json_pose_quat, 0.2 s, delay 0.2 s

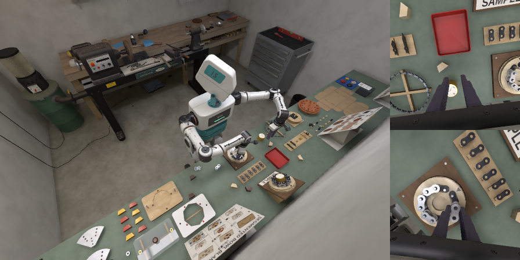R 394 22 939, 1 0 -100, 72 -70 1, 23. L 423 314 1007, 0 0 -100, 1 -100 0, 32. Base. Camera 757 -598 2095, -52 32 -79, 54 84 -1
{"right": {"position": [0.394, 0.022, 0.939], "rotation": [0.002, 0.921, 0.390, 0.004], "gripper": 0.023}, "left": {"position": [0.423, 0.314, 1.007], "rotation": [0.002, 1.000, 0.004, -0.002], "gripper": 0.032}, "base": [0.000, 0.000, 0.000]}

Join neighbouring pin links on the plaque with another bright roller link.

{"right": {"position": [0.395, 0.021, 0.935], "rotation": [-0.001, 0.921, 0.390, 0.002], "gripper": 0.018}, "left": {"rotation": [0.002, 1.000, 0.004, -0.003]}}
